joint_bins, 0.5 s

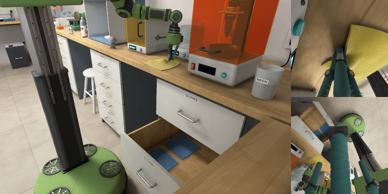R joints 109 6 -81 86 -71 102 -96, 410 52 1271, 0 0 -100, 0 -100 0, 102. L joints -39 42 48 83 59 -88 18, 148 600 877, 0 -10 -99, 84 -53 5, 7. Torso joints 870. Camera 900 -177 1196, -70 54 -47, 62 78 -1

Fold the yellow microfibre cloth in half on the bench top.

128 128 128 127 128 128 128 255 99 92 126 228 59 136 187 11 128
